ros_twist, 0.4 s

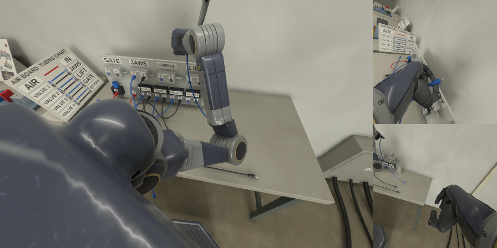R 381 -475 1271, 1 45 -90, 82 51 26, 10, tips 17 29 106, 18 64 108, 6 44 74, -10 40 66, -21 39 59. L 472 497 1300, 80 41 -44, 46 -89 2, 2, tips 18 -34 106, 18 -58 108, 6 -45 63, -10 -43 56, -22 -42 51. Base. Head 50 50. Camera 83 57 1515, 41 49 -77, 77 -64 0

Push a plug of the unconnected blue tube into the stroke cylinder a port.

right_twist: {linear: {x: 0.000, y: 0.000, z: 0.000}, angular: {x: 0.00, y: 0.00, z: 0.00}}
right_gripper: {position: 0.009}
right_thumb: {thumb_x: 0.000, thumb_y: 0.000, thumb_z: 0.000}
right_index: {index_x: 0.000, index_y: 0.000, index_z: 0.000}
right_middle: {middle_x: 0.000, middle_y: 0.000, middle_z: 0.000}
right_ring: {ring_x: 0.000, ring_y: 0.000, ring_z: 0.000}
right_little: {little_x: 0.000, little_y: 0.000, little_z: 0.000}
left_twist: {linear: {x: -0.075, y: 0.139, z: -0.174}, angular: {x: -0.23, y: 0.42, z: 0.24}}
left_gripper: {position: 0.000}
left_thumb: {thumb_x: 0.001, thumb_y: -0.003, thumb_z: -0.001}
left_index: {index_x: 0.001, index_y: 0.002, index_z: -0.004}
left_middle: {middle_x: 0.000, middle_y: 0.000, middle_z: 0.000}
left_ring: {ring_x: 0.000, ring_y: 0.000, ring_z: 0.000}
left_little: {little_x: 0.000, little_y: 0.000, little_z: 0.000}
cmd_vel: {linear: {x: 0.000, y: 0.000}, angular: {z: 0.000}}
head: {pan: 0.00, tilt: 0.00}
